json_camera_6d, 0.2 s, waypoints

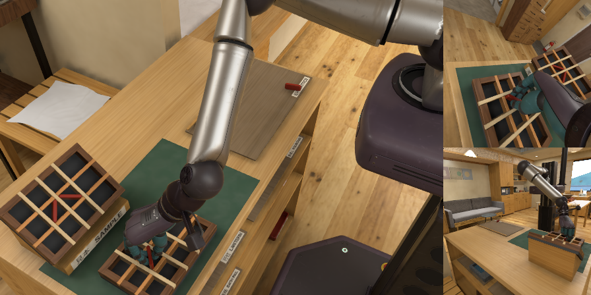R -148 221 843, -3 69 72, -98 12 -15, 4, tips 14 36 125, 24 54 126, 6 56 126, -10 42 59, -22 41 54. Base. Camera 810, 0 -69 -73
{"arm": {"position": [-0.148, 0.221, 0.843], "rotation": [0.187, 0.711, -0.678, -0.982, 0.116, -0.150], "gripper": 0.004, "thumb": [0.014, 0.036, 0.125], "index": [0.024, 0.054, 0.126], "middle": [0.006, 0.056, 0.126], "ring": [-0.010, 0.042, 0.059], "little": [-0.022, 0.041, 0.054]}, "base": [0.000, 0.000, 0.000]}

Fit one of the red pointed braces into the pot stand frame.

{"arm": {"position": [-0.148, 0.224, 0.845], "rotation": [0.187, 0.710, -0.679, -0.982, 0.116, -0.149], "gripper": 0.000, "thumb": [0.016, 0.045, 0.123], "index": [0.023, 0.049, 0.124], "middle": [0.006, 0.053, 0.125], "ring": [-0.010, 0.041, 0.059], "little": [-0.022, 0.041, 0.054]}, "base": [0.000, 0.000, 0.000]}
